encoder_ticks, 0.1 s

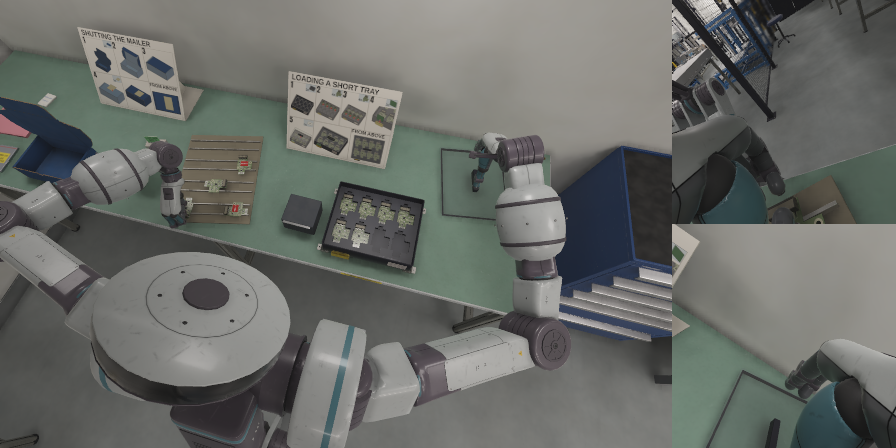R joints 81 63 -36 95 63 -79 21, 788 -484 238, 0 0 -100, 100 0 0, 119, tips 21 -14 152, 30 130 154, 6 130 155. L joints 115 79 -109 107 109 -99 -138, 459 497 25, 0 0 -100, 96 28 0, 6, tips 25 -39 134, 27 -77 135, 9 -54 92. Torso joints 452. Base. Camera 103 -201 1112, 39 11 -91, 25 -97 -1
2974,2764,1639,3133,2760,1155,2285,119,21,-14,152,30,130,154,6,130,155,3361,2949,809,3260,3293,924,477,6,25,-39,134,27,-77,135,9,-54,92,452,0,0,2048

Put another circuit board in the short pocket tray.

2974,2764,1639,3133,2760,1155,2285,119,21,-14,152,30,130,154,6,130,155,3358,2948,809,3259,3292,927,476,6,25,-40,134,27,-77,135,9,-54,92,452,0,0,2048
